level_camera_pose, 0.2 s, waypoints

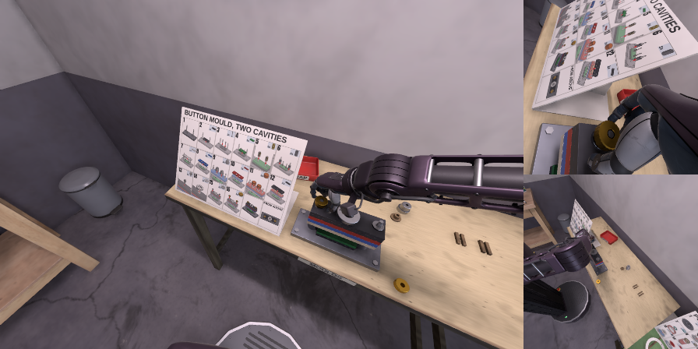R 157 414 296, 0 100 -1, -53 1 84, 27, tips 13 12 104, 13 67 105, 6 36 61, -8 33 52, -18 33 48. Base. Camera 561, 0 72 69, 100 0 0
R539603324500600499447501584027t500500500i500500500m500500500r500500500l500500500 B500500500

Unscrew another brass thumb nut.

R539603324500600499473501596027r500500502l500500502
